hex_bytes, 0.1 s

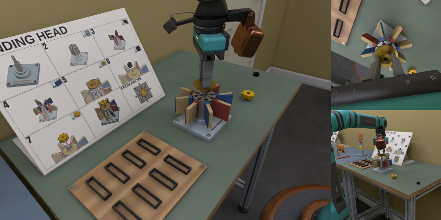R 88 273 496, 0 100 0, -9 0 100, 25. Camera 408, -3 59 81, 100 4 0

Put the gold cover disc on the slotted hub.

7F580981F800800800FF3
